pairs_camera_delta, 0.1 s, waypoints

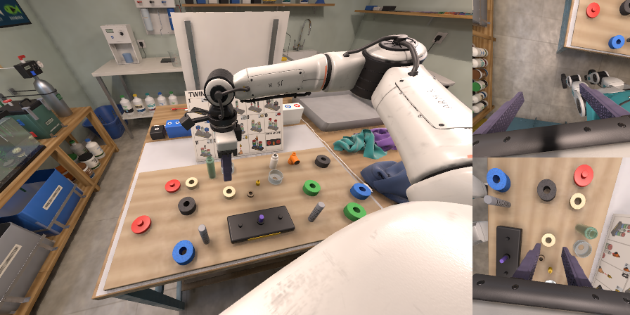R -32 41 515, 0 72 69, -20 -68 71, 48. L -371 248 98, 0 72 70, 88 -33 35, 128. Base. Head -29 44. Camera 1375, 0 -72 -70

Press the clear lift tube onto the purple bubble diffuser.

R: position x=-56 y=-52 z=+38 rotation rx=+0.0 ry=-0.4 rz=+0.1 | L: position x=+0 y=+1 z=-1 rotation rx=+0.0 ry=+0.1 rz=-0.1 | base forward=-1 left=+0 turn_left=+0.0 | head pan=+0.3 tilt=+0.0
